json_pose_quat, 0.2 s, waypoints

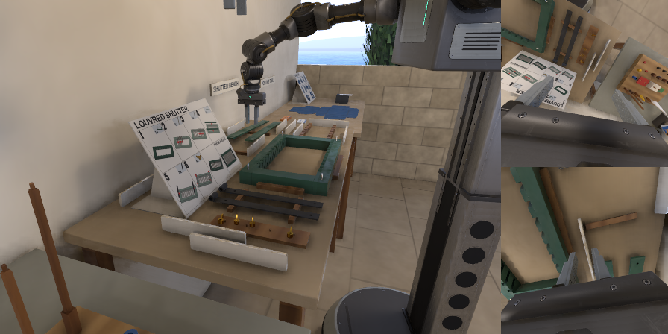R 627 -319 149, 0 0 -100, 98 -19 0, 27. L 562 292 523, 0 0 -100, 0 100 0, 110. Base. Camera 425 964 446, 15 -92 -37, -99 -16 0
{"right": {"position": [0.627, -0.319, 0.149], "rotation": [0.001, 0.771, 0.637, 0.002], "gripper": 0.027}, "left": {"position": [0.562, 0.292, 0.523], "rotation": [0.000, 0.000, -1.000, 0.000], "gripper": 0.110}, "base": [0.000, 0.000, 0.000]}

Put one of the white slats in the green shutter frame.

{"right": {"position": [0.618, -0.345, 0.121]}}
